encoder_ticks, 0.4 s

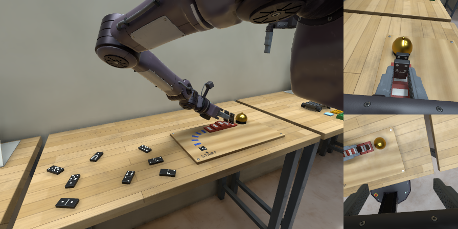R joints 133 34 -117 100 -83 34 149, 481 -174 337, 0 0 -100, 0 -100 0, 110. L joints 72 42 -111 87 -5 22 -119, 528 14 65, 17 -85 -50, -98 -20 0, 24. Torso joints 757. Base. Camera -148 397 379, 91 -19 -38, -22 -98 -2
3559,2437,713,3186,1099,2429,3746,110,2870,2525,780,3039,1988,2299,691,24,757,0,0,2048

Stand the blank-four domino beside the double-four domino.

3559,2437,713,3186,1099,2429,3746,110,2859,2518,781,3029,1995,2303,691,21,757,0,0,2048
